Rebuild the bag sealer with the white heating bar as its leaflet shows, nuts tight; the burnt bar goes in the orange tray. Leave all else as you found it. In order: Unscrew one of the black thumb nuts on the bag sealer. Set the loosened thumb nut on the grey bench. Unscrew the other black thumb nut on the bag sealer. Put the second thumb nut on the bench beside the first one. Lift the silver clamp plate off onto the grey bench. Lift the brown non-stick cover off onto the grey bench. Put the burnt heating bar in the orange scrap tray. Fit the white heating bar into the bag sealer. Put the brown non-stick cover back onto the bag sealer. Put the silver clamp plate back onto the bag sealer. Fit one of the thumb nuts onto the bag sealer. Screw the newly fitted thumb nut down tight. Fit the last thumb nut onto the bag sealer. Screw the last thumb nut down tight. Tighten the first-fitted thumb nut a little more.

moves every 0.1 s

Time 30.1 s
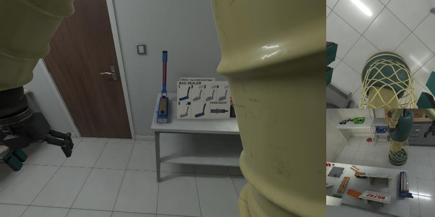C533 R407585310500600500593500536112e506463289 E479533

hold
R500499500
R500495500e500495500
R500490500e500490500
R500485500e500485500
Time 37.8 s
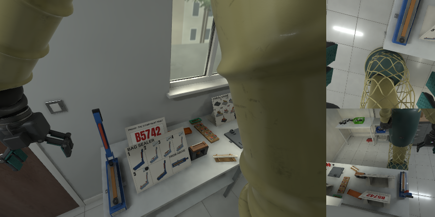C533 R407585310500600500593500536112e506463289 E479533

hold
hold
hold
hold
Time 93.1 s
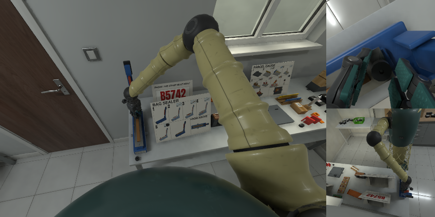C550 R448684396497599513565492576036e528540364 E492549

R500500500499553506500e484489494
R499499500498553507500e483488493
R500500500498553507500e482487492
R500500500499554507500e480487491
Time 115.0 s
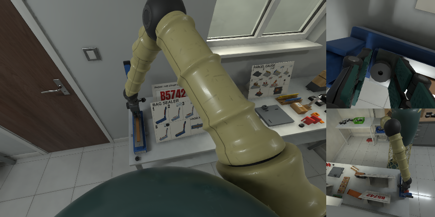C550 R448684396498599513520514403035e498524349 E492549

R500500499
R500500500500500500500
R500500500500500500492
hold
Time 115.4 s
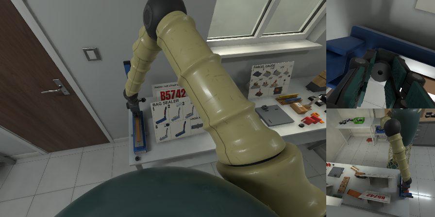C550 R448684396498599513520513403024e498525349 E492549

hold
R500500500501477497504
R500500500502454494500e521506513
R500500500502446493500e528509517
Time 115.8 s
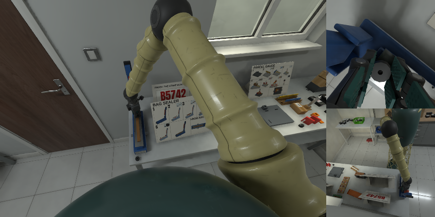C550 R448684396498599514552513415024e503526352 E492549

R500501500501445493500
R500501500501445493500
R500501500501446493500e527514514
R500501500501446493500e527515514
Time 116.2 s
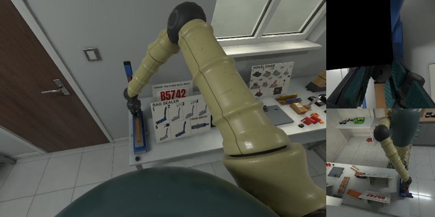C550 R448685396497599514600504492023e515531359 E492549

R500501499501445493500e525515512
R500501499501446493500e522515510
R500501499502448493500e519514509
R500500499502448492500e517513508
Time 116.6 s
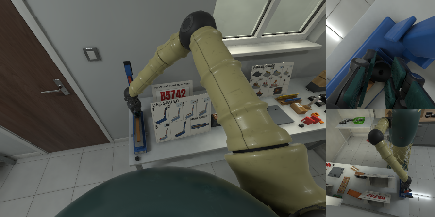C550 R448685396496599513581495559023e525537363 E492549

R500500499502448492500e514512506
R500500499501448493500e512511505
R500500499501448493500e511510504
R500500499502449493500e509509504
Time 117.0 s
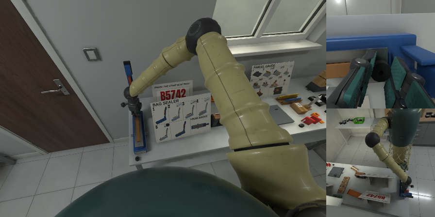C550 R448684396497599512505488599023e532542366 E492549

R500500499502449493500e514514506
R500500499502461495500e512512505
R500501499501482498500e505506502
R500501499500495499515
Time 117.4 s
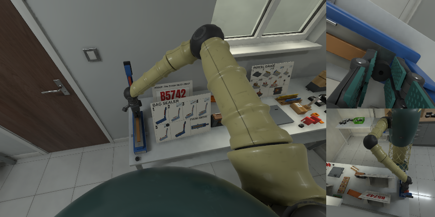C550 R448685396497599512460487591024e536547368 E492549

R500501499500499499512
hold
hold
R500499499
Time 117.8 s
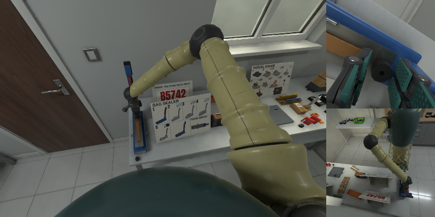C550 R448685396498599512460488591035e536547368 E492549

R500498499
R499498500500512502500e492491497
R500499500500533505500e487486495
R499499500499547506500e487488495
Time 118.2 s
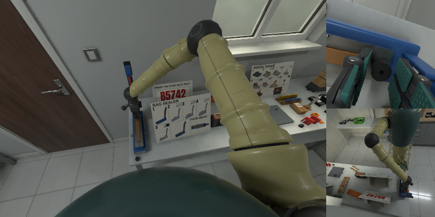C550 R448685396497599513491487599035e533544366 E492549

R500500499498552507500e488490495
R500500500499552507500e487490495
R500499500499552507500e487489495
R500500499498553507500e485489494
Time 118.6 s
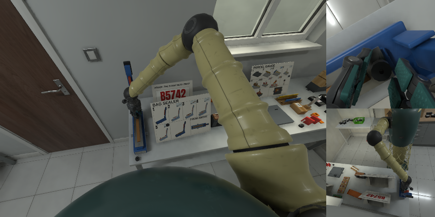C550 R448685396497599513565492576035e528539364 E492549

R499500499498553507500e483488493
R500500500499553507500e482488492
R500500500499553507500
R500500500498554507500
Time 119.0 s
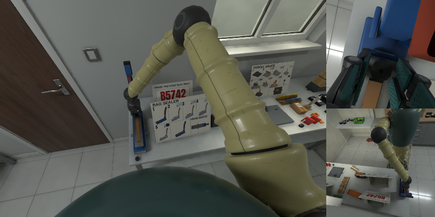C550 R448685396497599514600502505035e519534361 E492549

R500498500498555507500e476486488
R500499500498554507500e476488488
R500500500499554507500e474488486
R500500500499555507500e473489485
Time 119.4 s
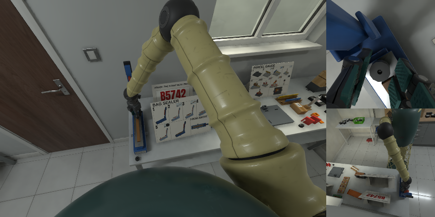C550 R448685396497599514571512430035e508528355 E492549

R499499500499555507500e473490485
R499499500499550507500e475492486
R500500500499529504500e485495491
R501500499500509501500e495499497
